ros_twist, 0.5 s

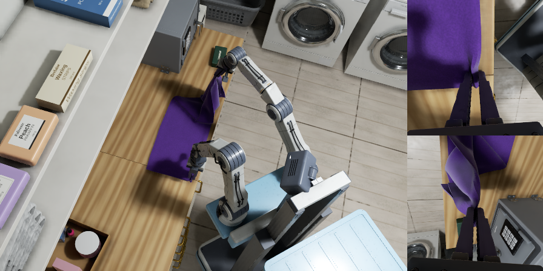R 866 -55 1105, 35 8 -94, 65 70 30, 5. L 535 245 858, -4 14 -99, -70 -71 -7, 11. Camera -146 737 2822, 38 -29 -88, -48 -87 8

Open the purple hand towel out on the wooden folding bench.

right_twist: {linear: {x: 0.000, y: 0.000, z: 0.000}, angular: {x: 0.00, y: 0.00, z: 0.00}}
right_gripper: {position: 0.004}
left_twist: {linear: {x: 0.010, y: 0.010, z: 0.000}, angular: {x: 0.00, y: 0.00, z: 0.00}}
left_gripper: {position: 0.006}
